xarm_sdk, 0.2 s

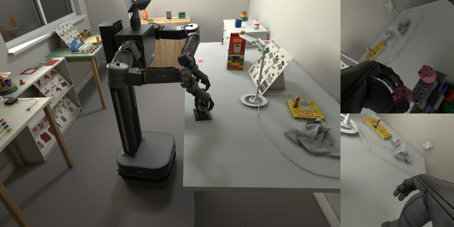R 490 -382 912, 0 0 -100, 100 -3 0, 48, tips 13 9 105, 20 70 105, 6 70 105, -8 34 56, -18 33 50. L 465 -159 898, 0 -1 -100, -99 10 -1, 25, tips 13 -22 104, 20 -60 105, 5 -60 105, -9 -36 47, -18 -35 43. Base. Camera 554 -1363 1527, -20 81 -55, 98 20 -6
right.set_servo_cartesian([489.8, -381.9, 911.8, -179.9, -0.2, 88.0])
right.set_gripper_position(511)
right.move_thumb(13.0, 8.6, 104.8)
right.move_index(20.2, 69.7, 105.2)
right.move_middle(5.5, 69.8, 105.4)
right.move_ring(-8.1, 33.6, 55.7)
right.move_little(-18.0, 32.6, 49.9)
left.set_servo_cartesian([464.6, -159.5, 897.6, -179.7, -0.8, -95.8])
left.set_gripper_position(267)
left.move_thumb(13.3, -21.7, 104.3)
left.move_index(20.5, -59.6, 105.3)
left.move_middle(5.2, -59.5, 105.1)
left.move_ring(-8.8, -36.4, 47.2)
left.move_little(-18.2, -34.9, 43.0)
base.move(0.0, 0.0, 0.0)

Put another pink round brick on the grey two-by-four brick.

right.set_servo_cartesian([489.8, -381.8, 911.9, -179.9, -0.2, 88.0])
right.move_thumb(13.4, 8.8, 104.4)
right.move_index(20.1, 69.8, 105.2)
right.move_middle(5.5, 69.8, 105.3)
right.move_ring(-8.1, 33.6, 55.8)
right.move_little(-17.9, 32.6, 49.8)
left.set_servo_cartesian([463.3, -158.0, 892.8, -179.9, -1.7, -97.8])
left.set_gripper_position(109)
left.move_thumb(14.3, -30.6, 102.3)
left.move_index(19.6, -53.7, 104.2)
left.move_middle(5.4, -54.2, 103.6)
left.move_ring(-9.1, -35.8, 46.7)
left.move_little(-17.8, -34.1, 43.1)
